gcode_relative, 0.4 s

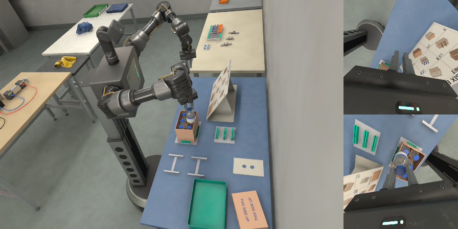R 434 -67 264, 0 -1 -100, -87 -49 0, 27. L 431 349 298, 0 0 -100, 99 13 0, 12. Base. Camera 564 -1090 1222, -17 71 -69, 98 7 -17

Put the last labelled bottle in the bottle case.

T1 G91 G1 X-6.2 Y26.3 Z-14.2 A-0.1 B0.1 C4.0 S0.0
